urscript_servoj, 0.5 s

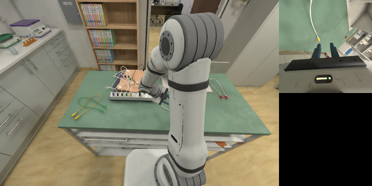R joints -17 20 132 -58 55 17, 445 -41 124, 10 -70 -71, 70 -46 55, 30. Torso joints 541. Base. Head 0 48. Camera 2 150 690, 67 0 -74, 0 -100 0
servoj([-0.3045, 0.3564, 2.3005, -1.0130, 0.9583, 0.2977])
rq_move(184)
set_torso([0.541])
set_base([0.000, 0.000, 0.0000])
set_head([-0.0013, 0.8378])

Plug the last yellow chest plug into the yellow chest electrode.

servoj([-0.1797, 0.4281, 2.2717, -1.0182, 1.0453, -0.0636])
set_base([0.000, 0.000, 0.0002])
